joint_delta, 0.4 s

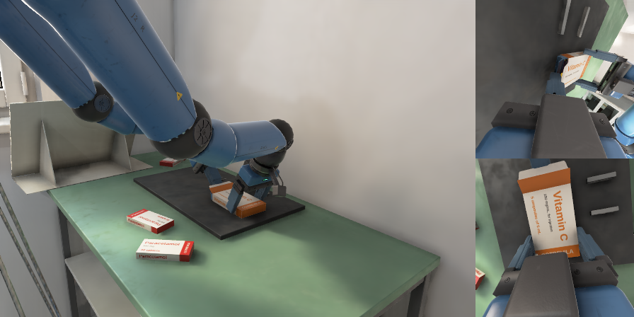R joints -16 33 52 27 -78 -78, 598 36 35, 0 46 -89, 100 0 0, 83. L joints 11 32 48 44 -90 -15, 598 156 43, 0 -71 -71, 0 -71 71, 0. Torso joints 721. Base. Camera 27 -622 405, 61 74 -28, 78 -63 2

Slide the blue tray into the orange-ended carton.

R527492496573509455498 L484491523529496525501 B500500500
